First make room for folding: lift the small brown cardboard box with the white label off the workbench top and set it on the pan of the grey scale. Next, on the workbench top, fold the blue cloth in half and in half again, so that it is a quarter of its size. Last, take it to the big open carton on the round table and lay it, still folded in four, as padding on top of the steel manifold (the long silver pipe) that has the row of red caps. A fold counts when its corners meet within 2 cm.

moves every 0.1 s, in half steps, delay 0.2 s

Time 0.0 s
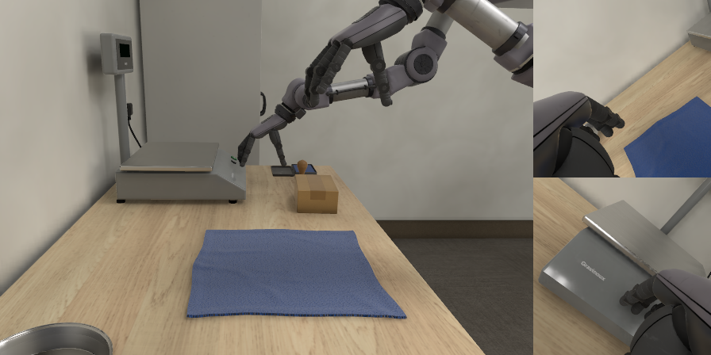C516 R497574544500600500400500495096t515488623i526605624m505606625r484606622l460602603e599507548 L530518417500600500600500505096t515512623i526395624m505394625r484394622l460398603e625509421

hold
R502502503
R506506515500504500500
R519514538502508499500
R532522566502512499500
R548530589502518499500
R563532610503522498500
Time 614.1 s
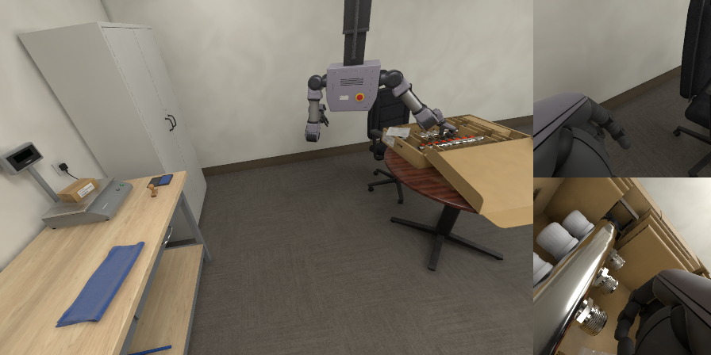C534 R811714634502598479600497497000t514542608i521551609m505544572r489540564l473538558e732651583 L610690719548586484477494403025t515481624i523426626m505456574r489460566l473462559e563671627

R487506499502500496500t500478501i502522501r500500503l500500502
R489506498t500484500
R489506498503500498500t500491500m500500501
R489506498503500498500t501497499
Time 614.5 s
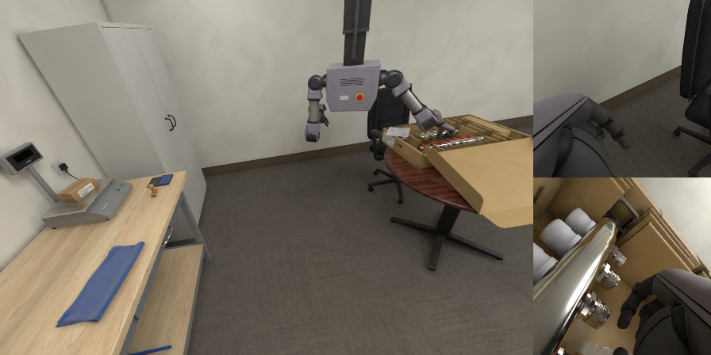C534 R809715634503598480600496497014t514527609i523568610m505543573r489540565l473538558e731651581 L610690719548586484477494403025t515481624i523426626m505456574r489460566l473462559e563671627

R489506498i500500499
R490508500502500499500t501501499i500499499
R494510499i500499500
R497514500
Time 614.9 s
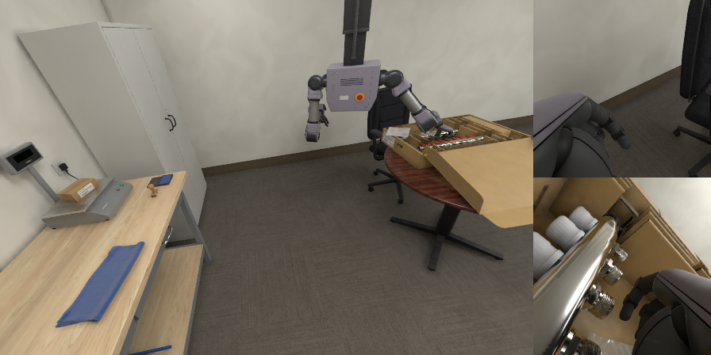C534 R807716633505598482600494497025t515519608i523575610m505543574r489540566l473538559e729652580 L610690719548586484477494403025t515481624i523426626m505456574r489460566l473462559e563671627

R500514500
R500514500
R500514500
R500514500
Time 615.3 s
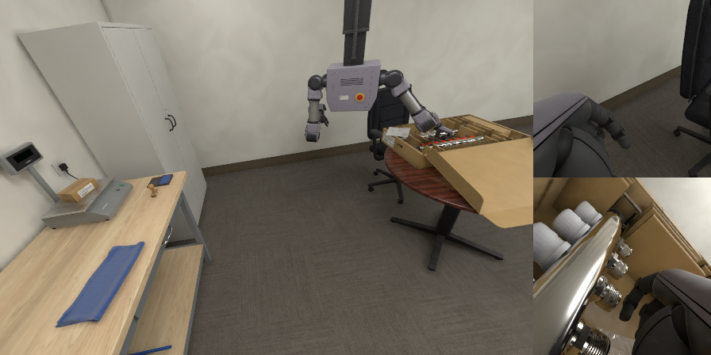C534 R806719633505598482600494497024t515519608i523574610m505543574r489540566l473538559e728653580 L610690719548586484477494403025t515481624i523426626m505456574r489460566l473462559e563671627

R500512500
R500508500
hold
R500502500
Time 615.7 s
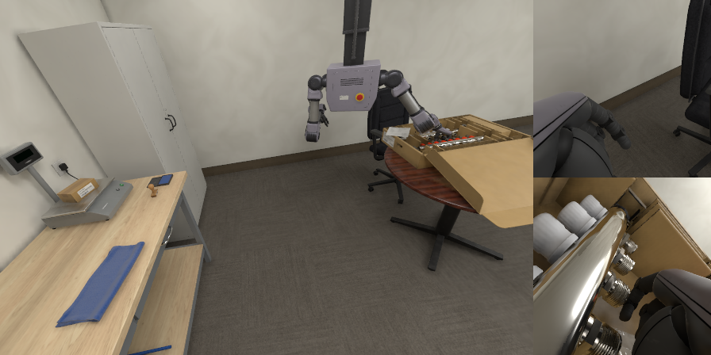C534 R806721633505598482600494497024t515519608i523574610m505543574r489540566l473538559e727654582 L610690719548586484477494403025t515481624i523426626m505456574r489460566l473462559e563671627

hold
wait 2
R500504500
R500506500
R500506500
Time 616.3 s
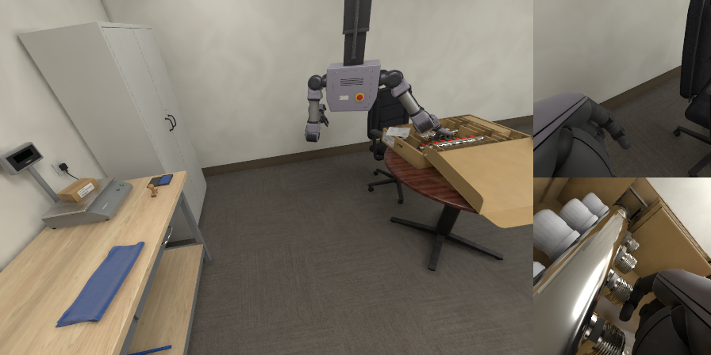C534 R806722633505598482600494497024t515519608i523574610m505543574r489540566l473538559e727654582 L610690719548586484477494403025t515481624i523426626m505456574r489460566l473462559e563671627

R500504500
R500504500
R500506500
R500506500
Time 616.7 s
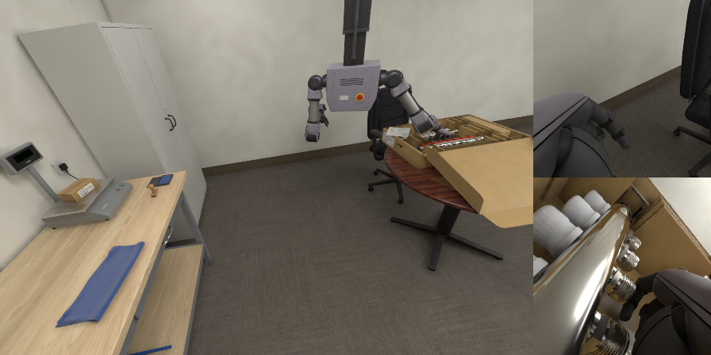C534 R806723633505598482600494497024t515519608i523574610m505543574r489540566l473538559e726655583 L610690719548586484477494403025t515481624i523426626m505456574r489460566l473462559e563671627

R500506500
R500500500
Rt501500501
hold
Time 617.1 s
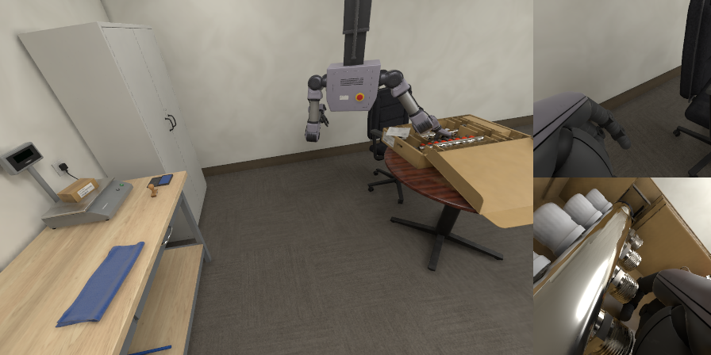C534 R806724633505598482600494497024t515519608i523574610m505543574r489540566l473538559e726655583 L610690719548586484477494403025t515481624i523426626m505456574r489460566l473462559e563670627

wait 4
R500502500
R500504500
hold
hold
Rt501500501
hold
hold
R497504500t501504501i500496500
R494504499t500508501i499493500
R492504499t500511501i499490500
R492506499t500510500i499489500
